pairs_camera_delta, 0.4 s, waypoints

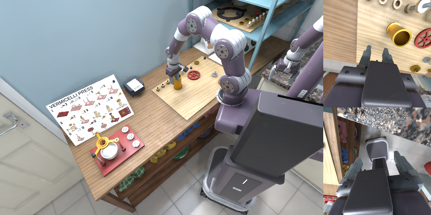R 689 -163 992, 12 60 79, 90 27 -34, 94. L 86 -179 1126, 11 60 79, 73 -59 34, 35. Base. Camera 948, -12 -60 -79

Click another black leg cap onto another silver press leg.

R: position x=-1 y=+1 z=-1 rotation rx=+0.1 ry=+0.1 rz=-0.1 | L: position x=-1 y=+1 z=-1 rotation rx=+0.2 ry=+0.1 rz=-0.1 | base forward=+33 left=-18 turn_left=+0.1
